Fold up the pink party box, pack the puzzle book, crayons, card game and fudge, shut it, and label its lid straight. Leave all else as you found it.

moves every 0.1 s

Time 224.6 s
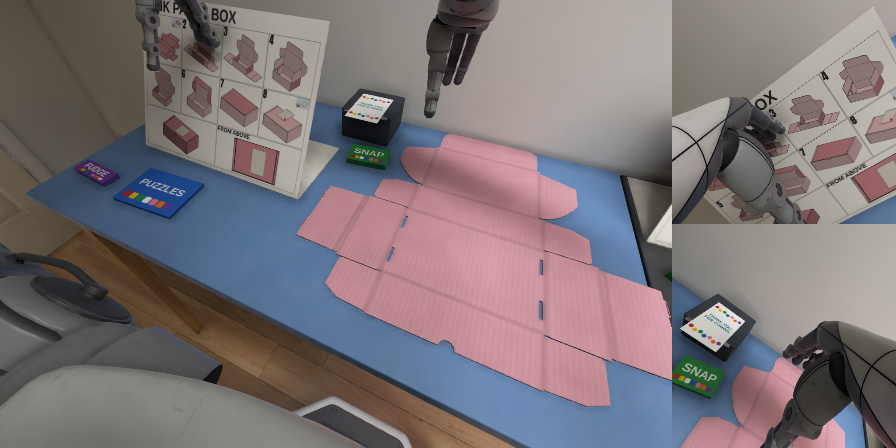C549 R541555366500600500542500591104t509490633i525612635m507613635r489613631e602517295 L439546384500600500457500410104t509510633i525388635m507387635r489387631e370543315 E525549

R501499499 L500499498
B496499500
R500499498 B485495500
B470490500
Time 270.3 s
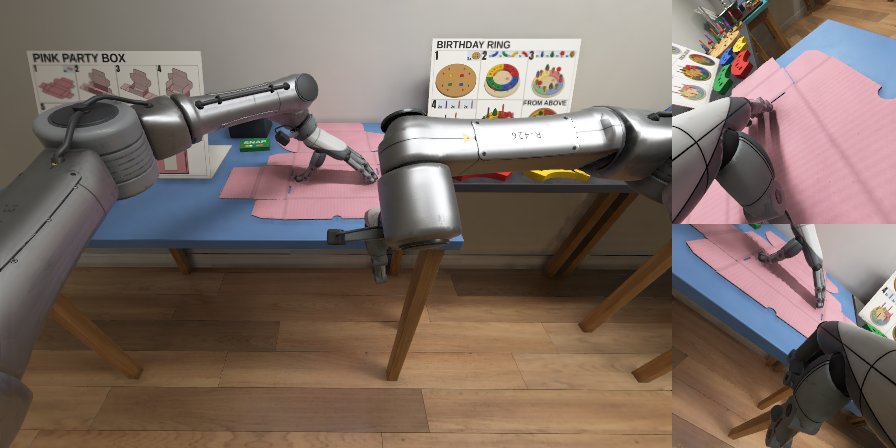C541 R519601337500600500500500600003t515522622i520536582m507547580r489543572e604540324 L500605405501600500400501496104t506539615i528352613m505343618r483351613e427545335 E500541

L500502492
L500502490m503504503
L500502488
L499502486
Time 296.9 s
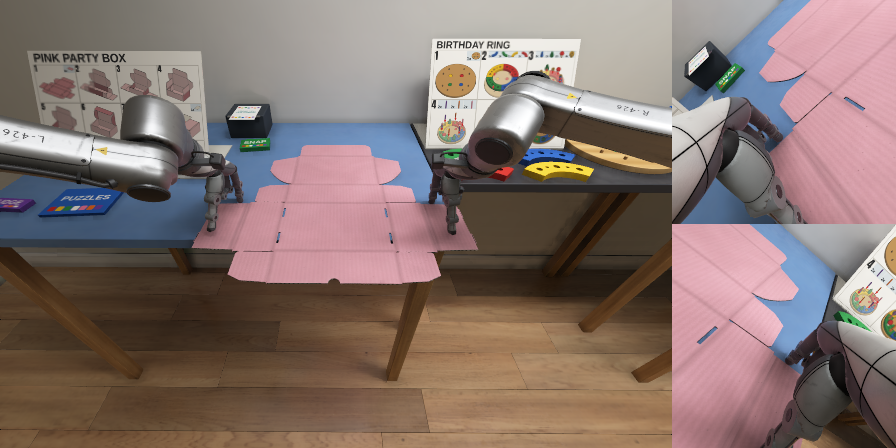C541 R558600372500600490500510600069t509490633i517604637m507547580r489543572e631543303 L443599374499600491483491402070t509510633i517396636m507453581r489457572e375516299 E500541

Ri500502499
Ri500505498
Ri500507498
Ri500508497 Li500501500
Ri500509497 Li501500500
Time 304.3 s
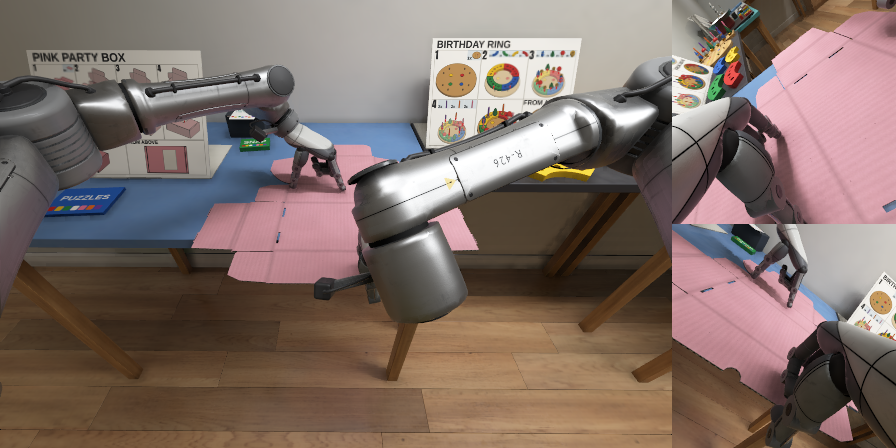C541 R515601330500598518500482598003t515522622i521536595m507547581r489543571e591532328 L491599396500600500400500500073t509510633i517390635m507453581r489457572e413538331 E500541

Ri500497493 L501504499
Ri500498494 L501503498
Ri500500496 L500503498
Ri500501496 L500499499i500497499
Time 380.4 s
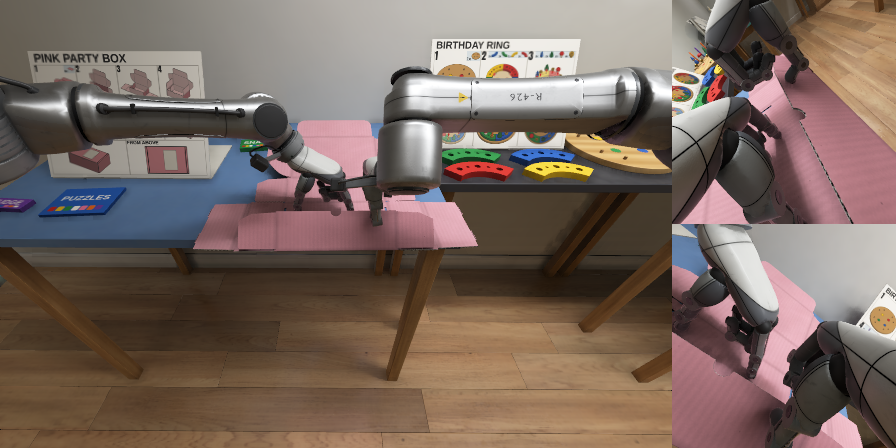C541 R519591366500598518499482598007t514519622i521536582m507547581r489543571e605531322 L496600373501600500400501497071t509509632i516391635m507453581r489457572e400533325 E500541

R501503504
Li502511503
hold
hold
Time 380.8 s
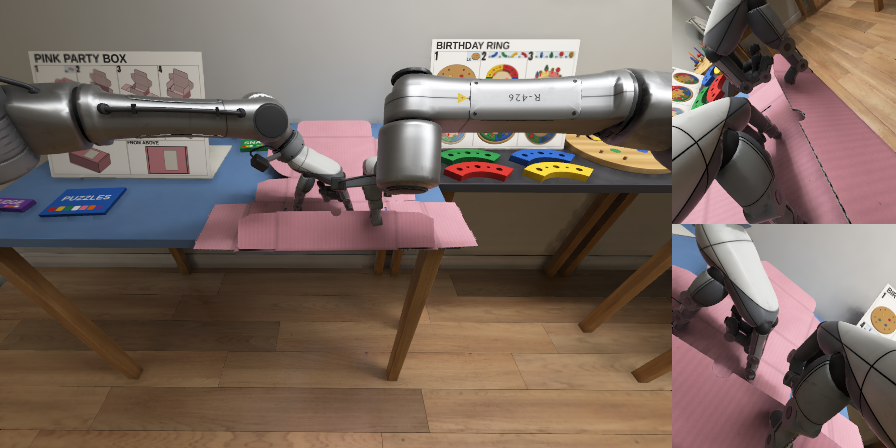C541 R519592367500598518499482598008t514517622i521536582m507547581r489543571e605531322 L496600374501600500400501497071t509509632i516392635m507453581r489457572e401533326 E500541

Li502510502
Li502509502
Li502507502
Li502506501
Li502505501
Li502504501
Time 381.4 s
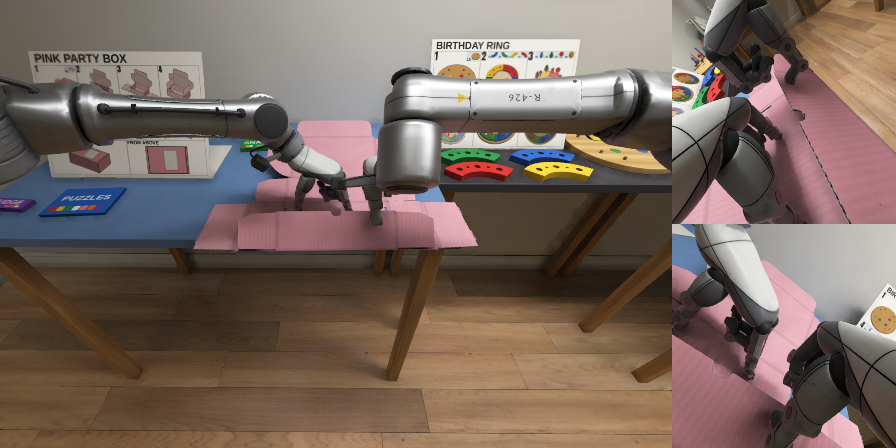C541 R519592367500598518499482598008t514517622i521536582m507547581r489543571e605531322 L496600374501600500400501496070t509509632i517393636m507453581r489457572e401533326 E500541

Li501503501
Li501502501
Li501501501
hold
Li501501501
Li501501500
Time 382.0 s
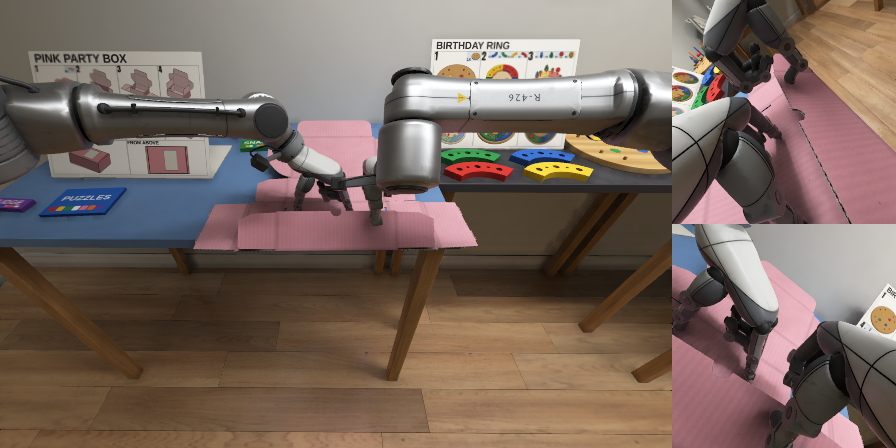C541 R519592367500598518499482598008t514517622i521536582m507547581r489543571e605531322 L496600374500600500400500497071t509508633i517390635m507453581r489457572e401533326 E500541

Li501501500
Li501501501
hold
Li501501500
hold
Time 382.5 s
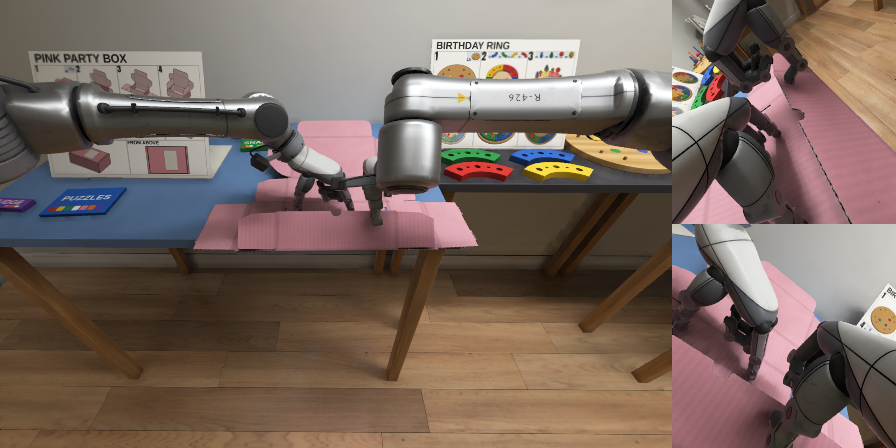C541 R519592367500598518499482598008t514517622i521536582m507547581r489543571e605531322 L496600374500600500400500497071t509508633i517389634m507453581r489457572e401533326 E500541

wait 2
Li501503501
Li501505502
Li501506502
Li501508502
Li501508502
Li501509502
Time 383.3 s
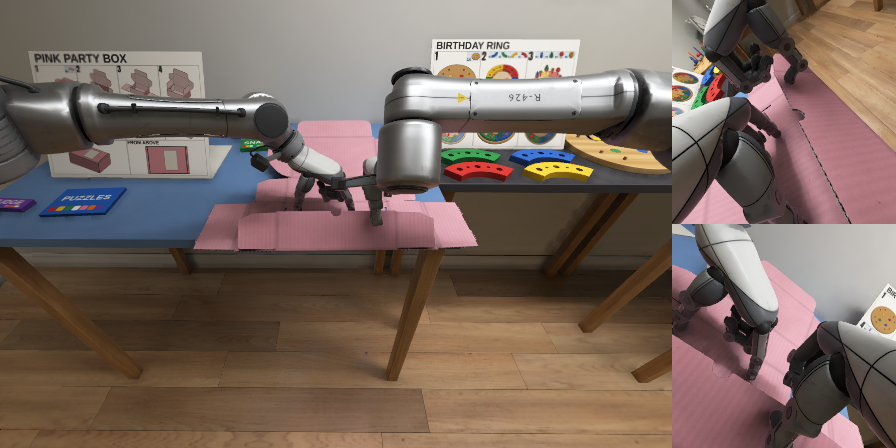C541 R519592367500598518499482598008t514517622i521536582m507547581r489543571e605531322 L496600374501600500400501497071t509508633i516390634m507453581r489457572e401533326 E500541

Li501510503
Li501511503
Li501512503
hold
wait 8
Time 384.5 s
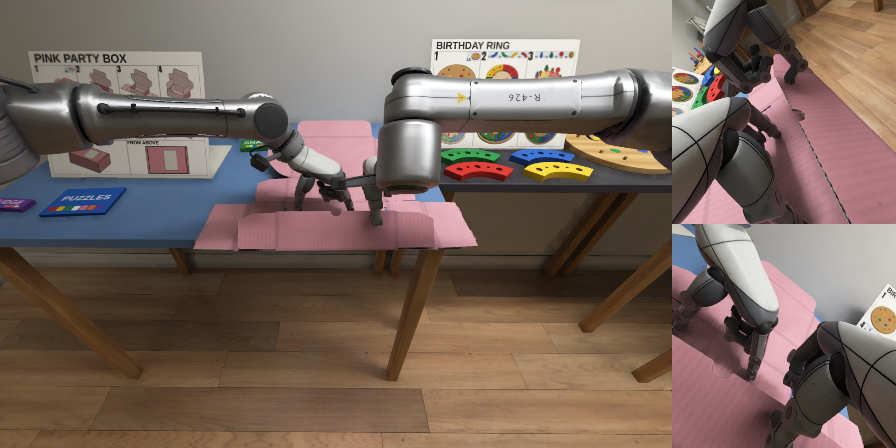C541 R519592367500598518499482598008t514517622i521536582m507547581r489543571e605531322 L496600374501600500400501497071t509509633i516391635m507453581r489457572e401533326 E500541

R501500499502501500500
R501498496
R501496493
R501494490
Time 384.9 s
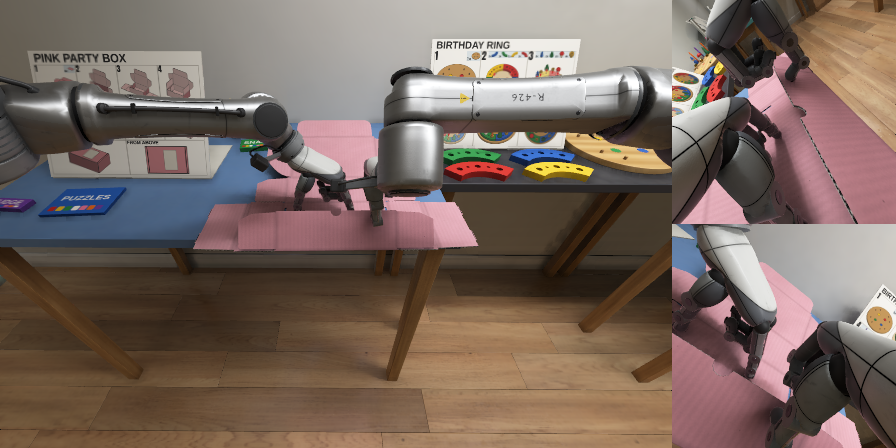C541 R520590364500598520500480598005t515520622i521536582m507547581r489543571e605530322 L496600373501600500400501497071t509509632i516391635m507453581r489457572e400533325 E500541

R501493488e499491498
R500494487e499492498 L498507498
R500495486
R499496485
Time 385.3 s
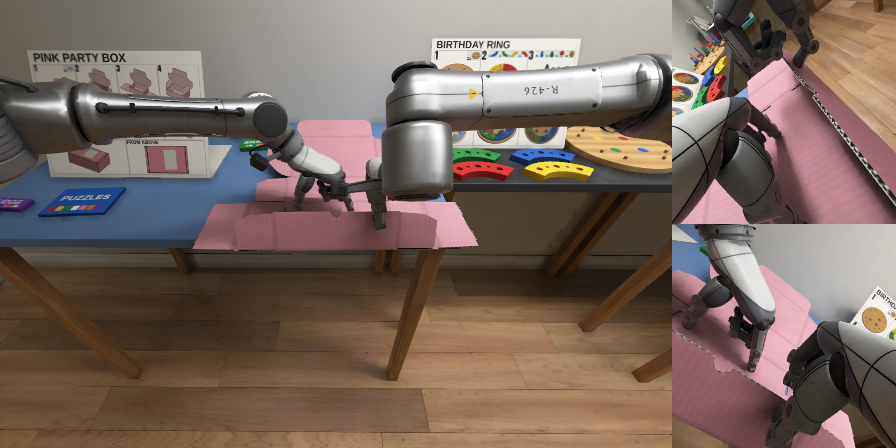C541 R520588358500598520500480598004t515521622i521536582m507547581r489543571e605527321 L496600373501600500400501497071t509509633i516391635m507453581r489457572e400533325 E500541

R499497485
R500499486
R500499487 L499508498
R499499488
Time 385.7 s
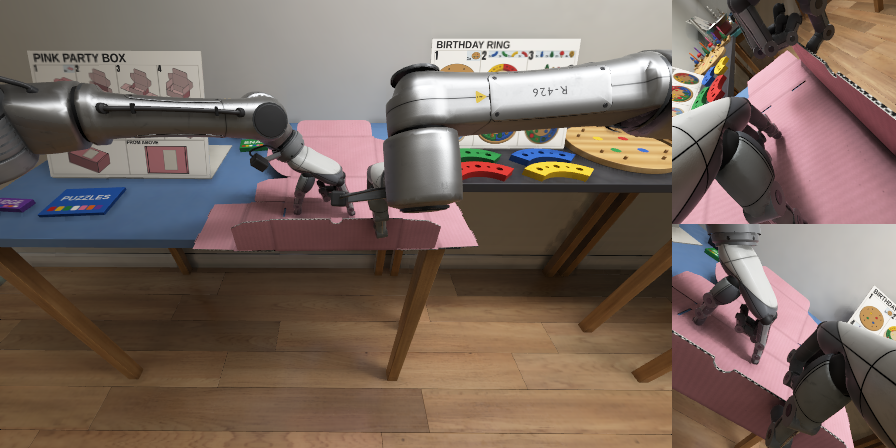C541 R520587353500598520500480598003t515522622i521536582m507547581r489543571e605526320 L496600373501600500400501497071t509509632i516391635m507453581r489457572e400533325 E500541

R499499488
R499500488
R500500489
R500500489
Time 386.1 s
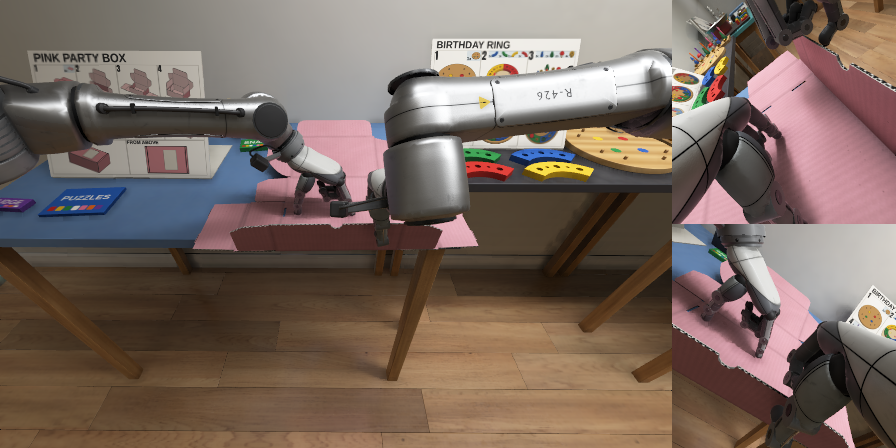C541 R520587348500598520500480598003t515522622i521536582m507547581r489543571e604525321 L496600373501600500400501497071t509509632i516391635m507453581r489457572e400533325 E500541

R500500490
R500500491
R500500494
R500500498
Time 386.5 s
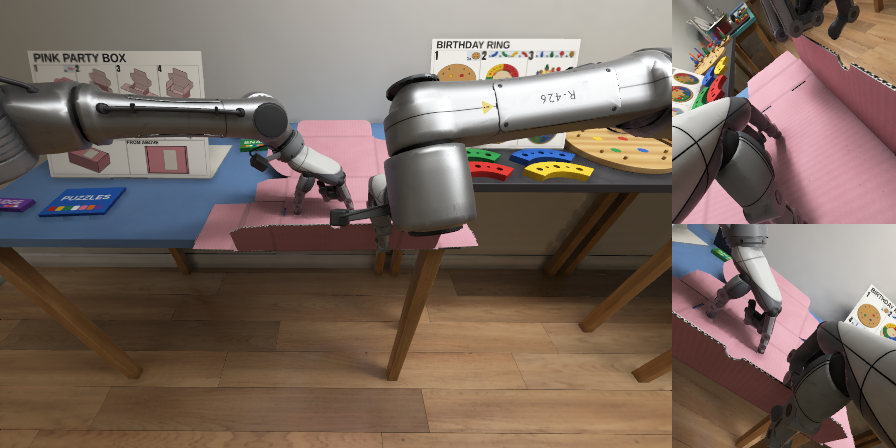C541 R519587345500598520500480598003t515522622i521536582m507547581r489543571e603525321 L496600373501600500400501497071t509509632i516391635m507453581r489457572e400533325 E500541

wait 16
Li502511503
hold
Li502511502
Li501509502
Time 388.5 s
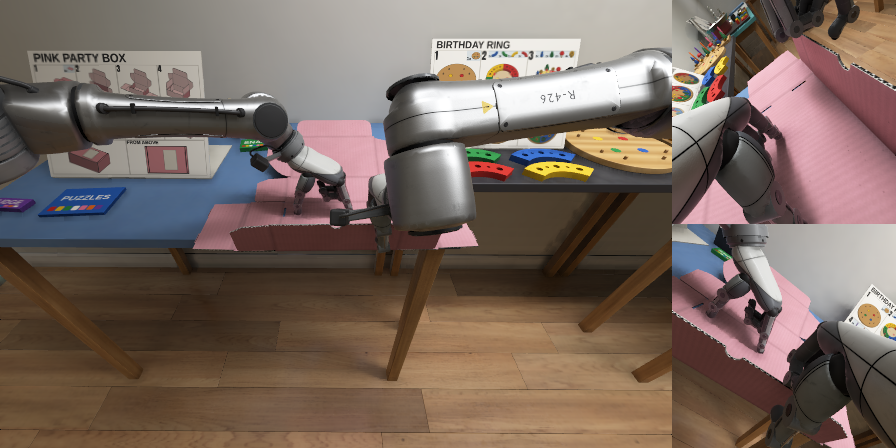C541 R519587345500598520500480598003t515522622i521536582m507547581r489543571e603525321 L496600373501600500400501496071t509509632i517392636m507453581r489457572e400533325 E500541

L498508498i501508502
Li501508502
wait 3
Li501508502
Li501507502
hold
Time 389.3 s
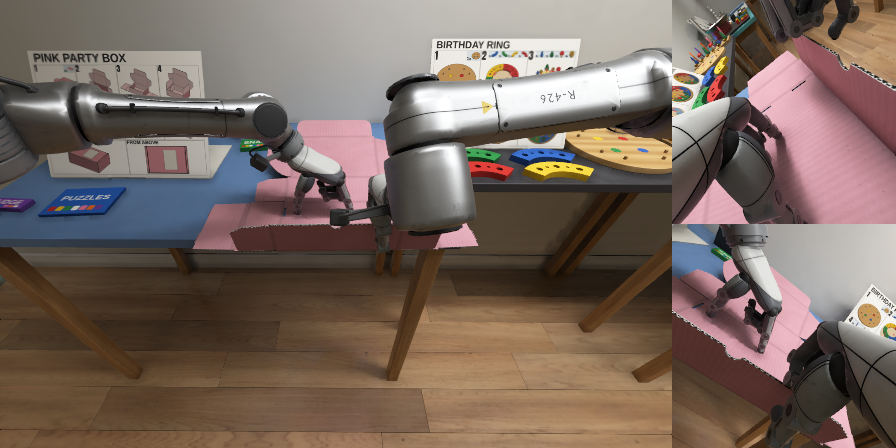C541 R519587345500598520500480598003t515522622i521536582m507547581r489543571e603525321 L496600373501600500400501497071t509509633i517392635m507453581r489457572e400533325 E500541

Li501507501
Li501506501
Li501505501
Li501503501
Li501502500
Li501501500
Li501500500
Li500499500
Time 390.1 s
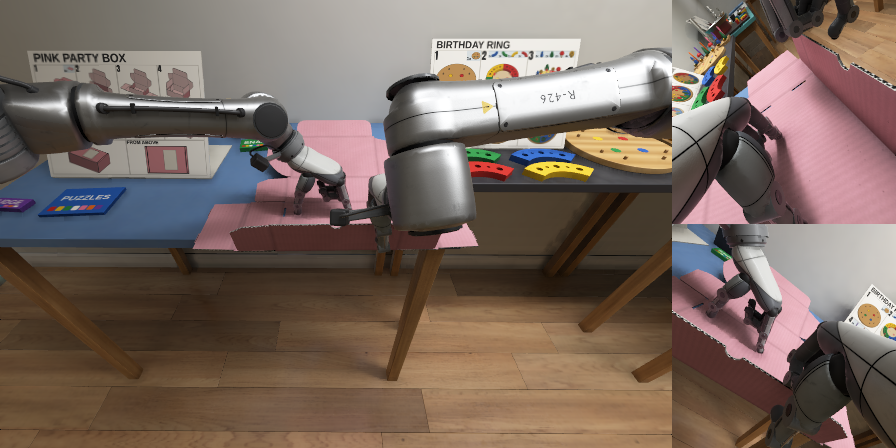C541 R519587345500598520500480598003t515522622i521536582m507547581r489543571e603525321 L496600373501600500400501497070t509509632i517392636m507453581r489457572e400533325 E500541

Li500498500
hold
Li501499500
Li501498499
hold
Li500497499
hold
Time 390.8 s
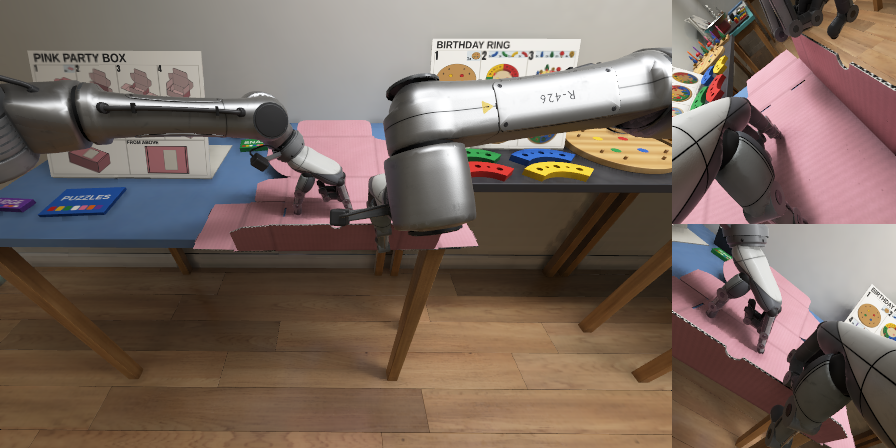C541 R520587345500598520500480598003t515522622i521536582m507547581r489543571e603525321 L496600373500600500400500497070t509508633i516390635m507453581r489457572e401533325 E500541

hold
Li501496499
hold
hold
Li501496499
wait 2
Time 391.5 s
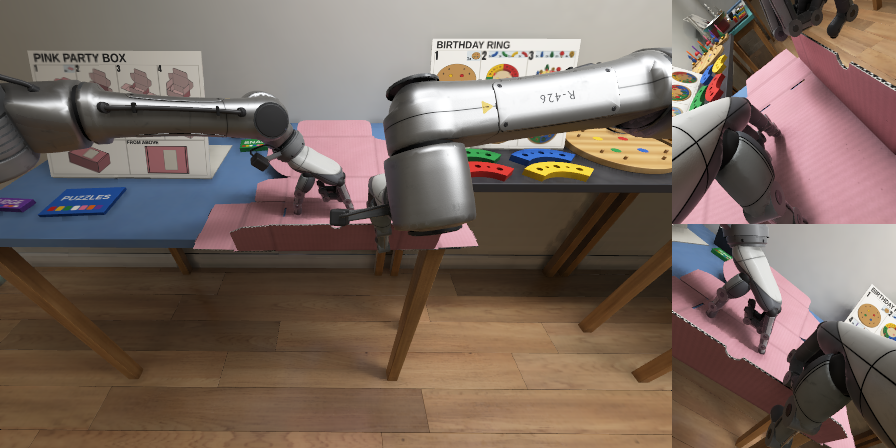C541 R520587345500598520500480598003t515522622i521536582m507547581r489543571e603525321 L496600373500600500400500497071t509508633i517388634m507453581r489457572e401533325 E500541

hold
hold
hold
hold
Li500498499
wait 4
Li500496499
hold
hold
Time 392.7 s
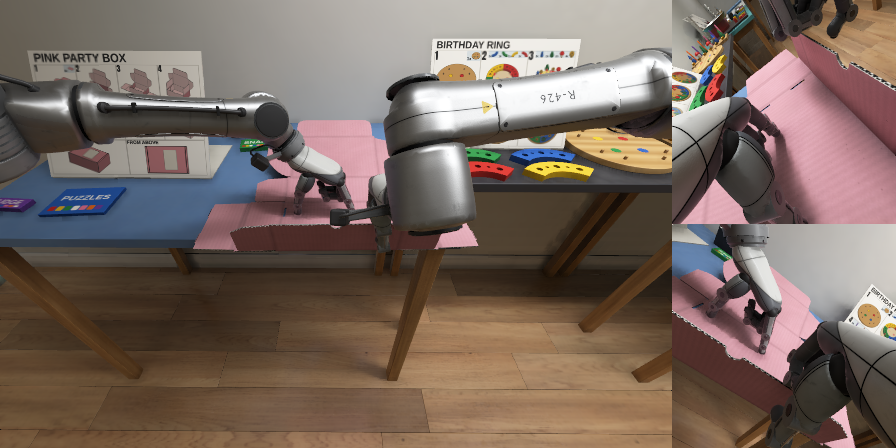C541 R520587345500598520500480598003t515522622i521536582m507547581r489543571e603525321 L496600373500600500400500497072t509508633i516387634m507453581r489457572e401533325 E500541

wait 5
Li501499499
hold
Li501499500
hold
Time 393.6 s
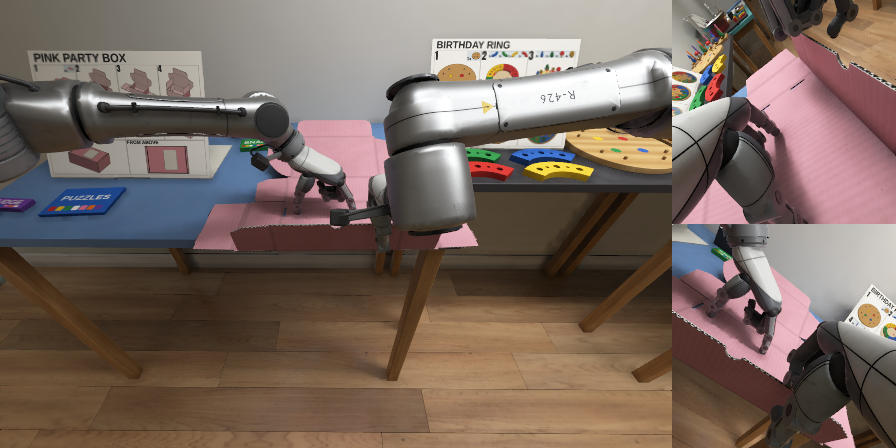C541 R520587345500598520500480598003t515522622i521536582m507547581r489543571e603525321 L496600373499600500400499497072t509508633i516387633m507453581r489457572e401533325 E500541

hold
Li500501500
hold
R501497499t501505500i502516529 Li500502500
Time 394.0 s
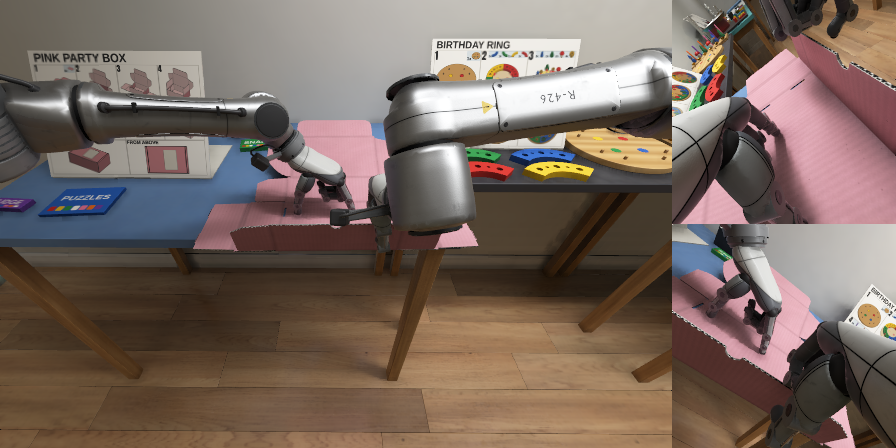C541 R520587345500598520500480598003t515522622i521536582m507547581r489543571e603525321 L496600373500600500400500497072t509508633i516387634m507453581r489457572e401533325 E500541

R503491497t500502500i497539540
R505486495t500497500i498536531 Li500505501
R507485494t499492501i495531513 Li501506502
R509486493499499499500t499493502i497516505 Li501509503
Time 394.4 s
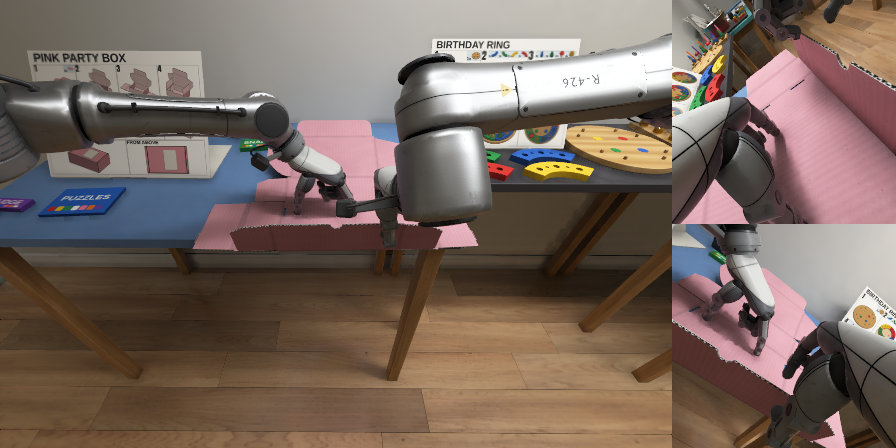C541 R522582343500598520500480598024t515521623i519575622m507547581r489543571e606521318 L496600373500600500400500497073t509508633i516387633m507453581r489457572e401533325 E500541

R510490492497498499500i497510503 Li501511503
R512494492495497500500 Li501512503
R514497491493496500500 Li501513504
R515497491493495499500 Li501514504
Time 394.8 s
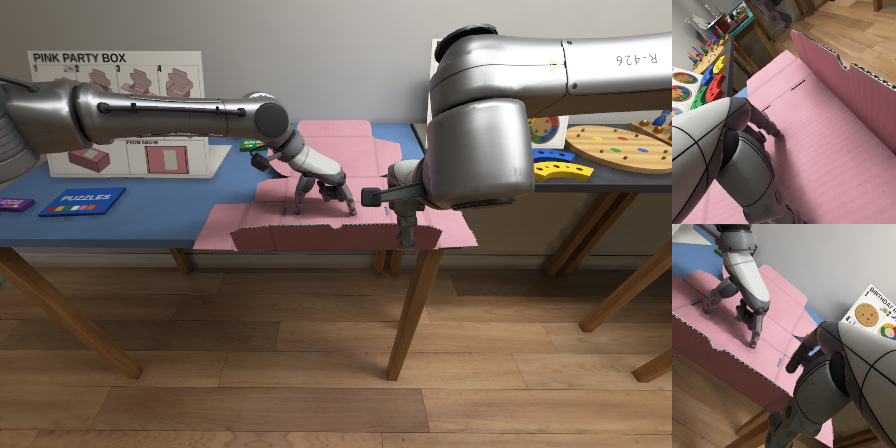C541 R527579339500599514496486599032t514517624i516584625m507547581r489543571e614520312 L496600373500600500400500497072t509509633i516388634m507453581r489457572e401533325 E500541

R515497491494495499500
R515497491493496500500
R515498490493496500500
R515498491494496500500
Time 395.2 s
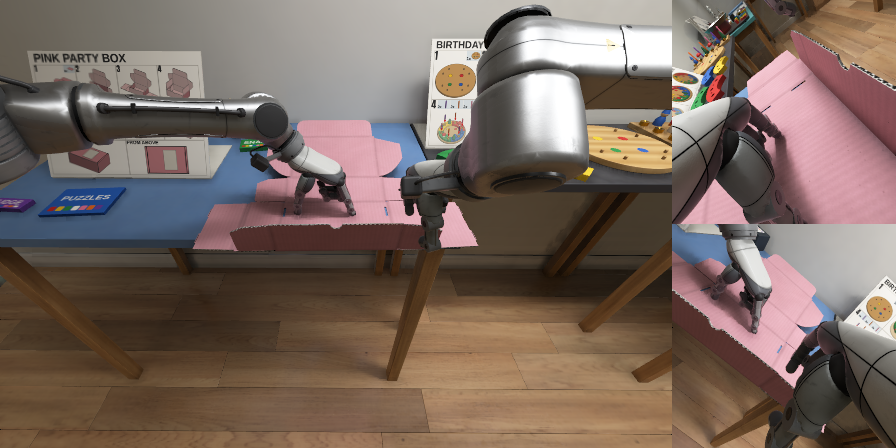C541 R534578335500600504489496599032t514517624i516584625m507547581r489543571e623520305 L496600373501600500400501497072t509509632i516390635m507453581r489457572e400533325 E500541

R516498492496497500500
R517499493
R517500494
R516501496
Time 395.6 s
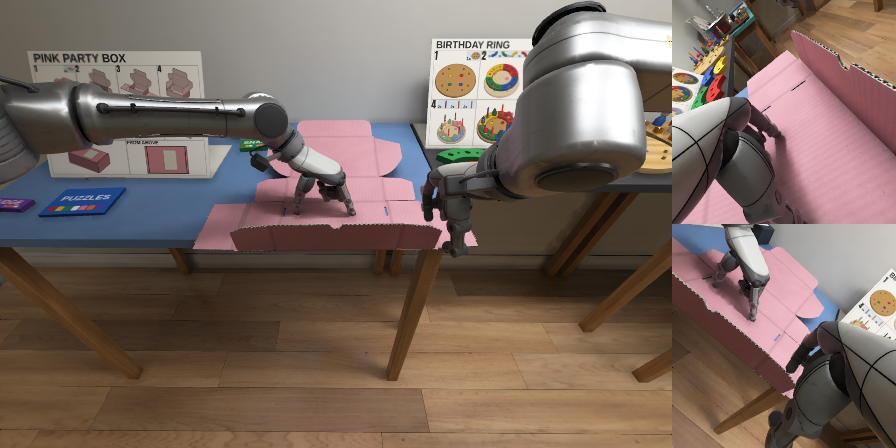C541 R541578332500600501486499599032t514517624i516584625m507547581r489543571e631521296 L496600373501600500400501497072t509509632i516390635m507453581r489457572e400533325 E500541

R514501496
R511501497
R506500498
hold
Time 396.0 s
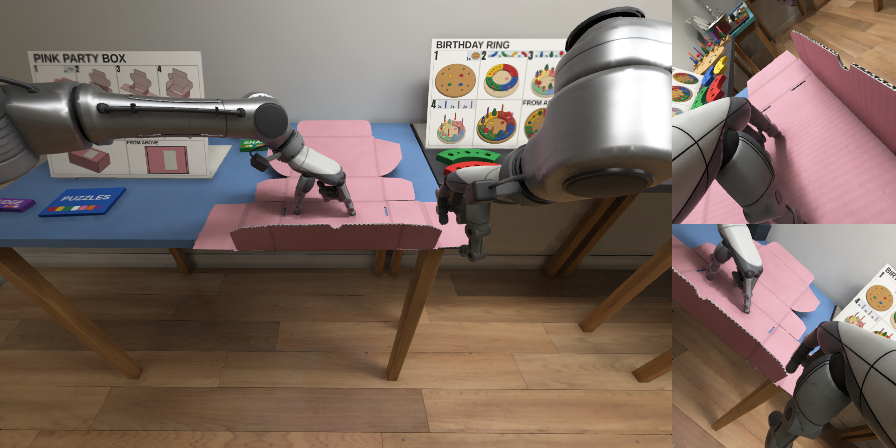C541 R546579331500600501486499599032t514517624i516584625m507547581r489543571e635522290 L496600373501600500400501497072t509509632i516390635m507453581r489457572e400533326 E500541

hold
Li501511503
hold
R498500500 Li501511502
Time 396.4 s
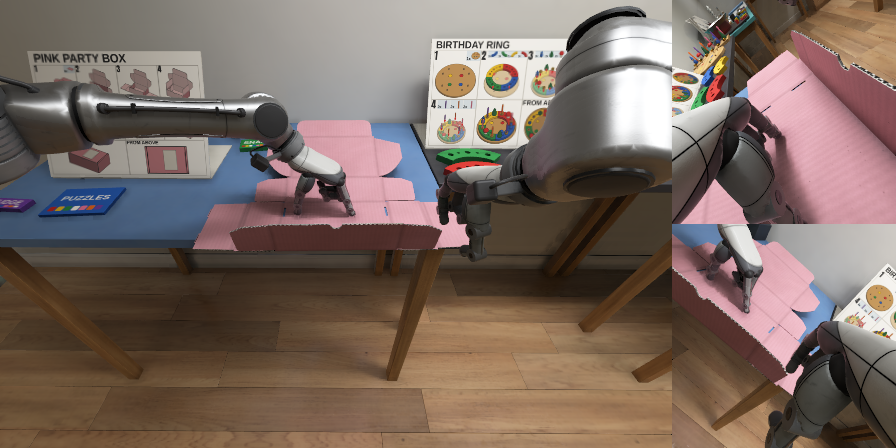C541 R546579330500600500486500599032t514517624i516584625m507547581r489543571e635522290 L496600373501600500400501497072t509509632i516391635m507453581r489457572e400533326 E500541

Li501510502
Li501509502
Li501507502
Li501506501
Li501505501
Li501504501
hold
Li501503501
Li501502501
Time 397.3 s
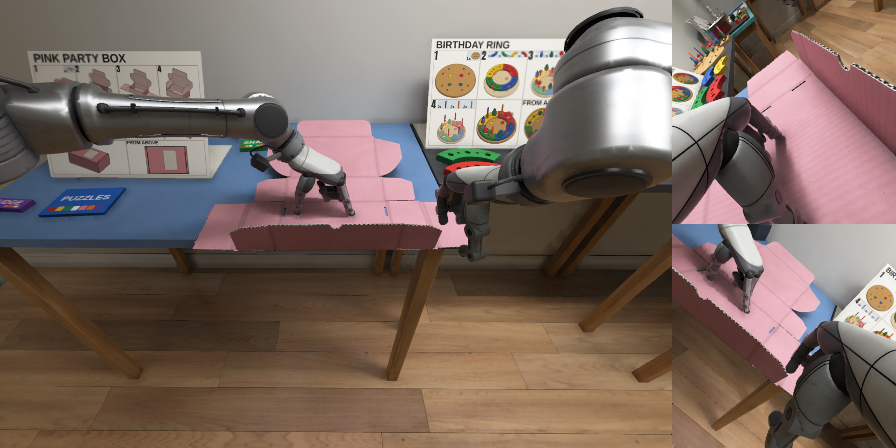C541 R546579331500600500486500599032t514517624i516584625m507547581r489543571e635522291 L496600373501600500400501497071t509509632i517391635m507453581r489457572e400533326 E500541

Li501502501
Li500502501
Li500502501
Li500502501
hold
Li501502501
hold
Li501501500
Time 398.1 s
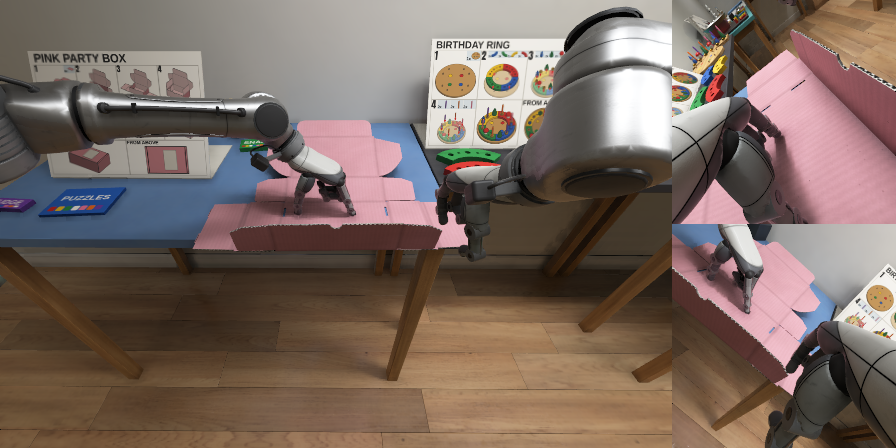C541 R546579331500600500486500599032t514517624i516584625m507547581r489543571e635522291 L496600373500600500400500497071t509508633i516389635m507453581r489457572e401533326 E500541

hold
hold
Li500501501
hold
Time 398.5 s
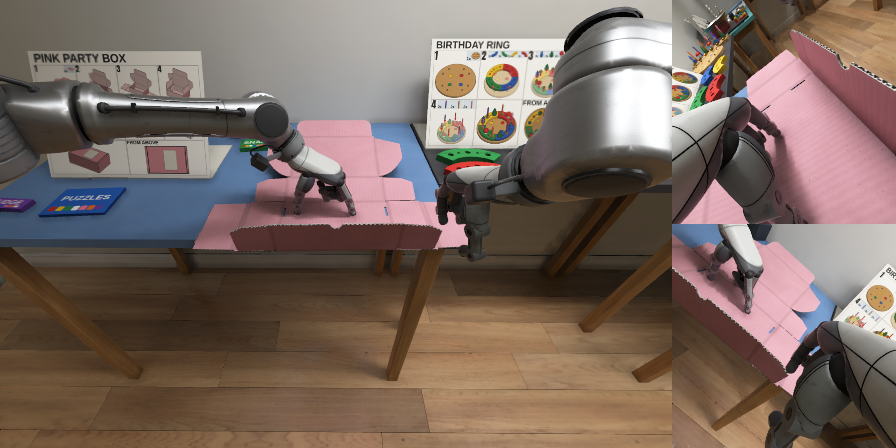C541 R546579331500600500486500599032t514517624i516584625m507547581r489543571e635522291 L496600373500600500400500497071t509508633i516388634m507453581r489457572e401533326 E500541

hold
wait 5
Li501502500
Li501503500
Li501503501
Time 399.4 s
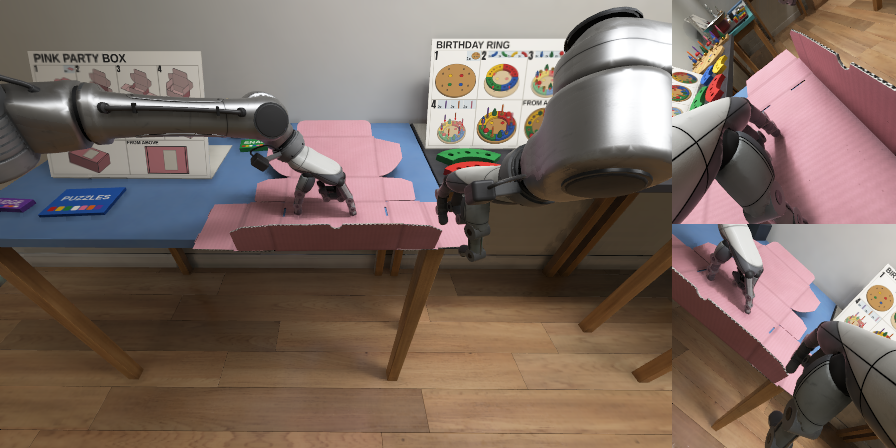C541 R546579331500600500486500599032t514517624i516584625m507547581r489543571e635522291 L496600373500600500400500497072t509508633i516388633m507453581r489457572e401533326 E500541

Li500505502
Li500507502
Li501508502
Li501509502
Li501510503
Li501511503
Li501512503
Li501513503
hold
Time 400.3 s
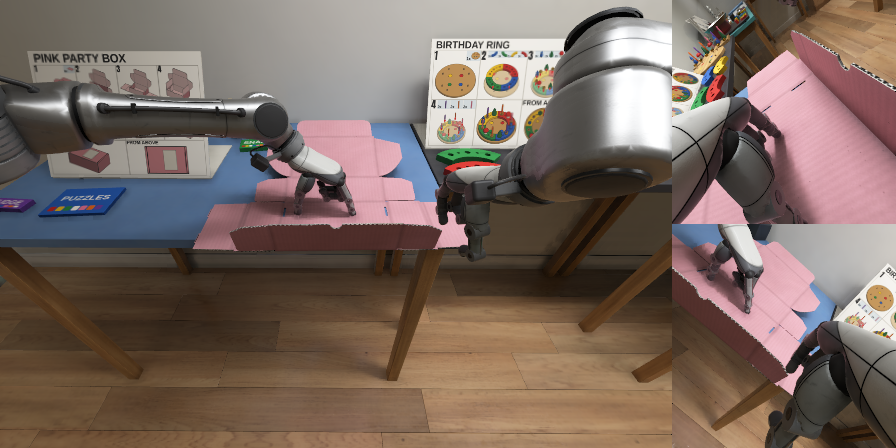C541 R546579331500600500486500599032t514517624i516585625m507547581r489543571e635522291 L496600373501600500400501497072t509509632i516390635m507453581r489457572e400533326 E500541

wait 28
R498503500t501503498i501496499
R497506500t501505498i501495499
R496507499499500499500
R496507499i500497499
